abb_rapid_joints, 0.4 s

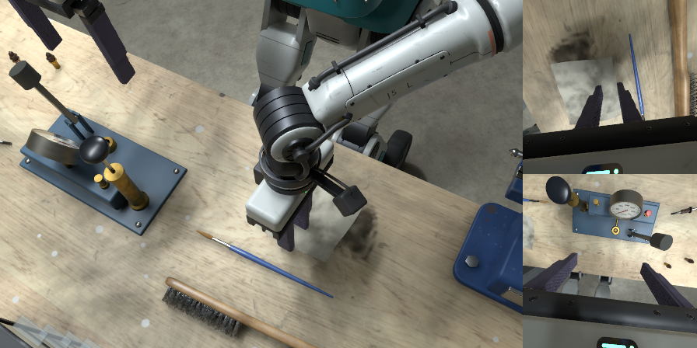R joints 123 20 -104 71 -60 98 -131, 507 -119 1070, 0 0 -100, 0 -100 0, 128. L joints -62 147 54 85 112 -69 130, 548 220 896, 10 0 -100, 99 -4 10, 30. Torso joints 292. Camera 741 382 1580, -33 -33 -89, -51 85 -13
T_ROB_R: MoveAbsJ [123.3,20.4,-104.3,71.3,-60.0,98.4,-130.9], vmax, fine, tool0;
T_ROB_R: g_MoveTo 128.0;
T_ROB_L: MoveAbsJ [-62.5,146.7,54.0,85.4,111.6,-69.3,129.9], vmax, fine, tool0;
T_ROB_L: g_MoveTo 29.7;
Set_torso [291.7];

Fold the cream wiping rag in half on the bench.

T_ROB_R: MoveAbsJ [123.3,20.4,-104.3,71.2,-60.0,98.4,-130.9], vmax, fine, tool0;
T_ROB_L: MoveAbsJ [-63.0,147.1,54.0,84.6,114.6,-72.7,128.6], vmax, fine, tool0;
T_ROB_L: g_MoveTo 29.9;
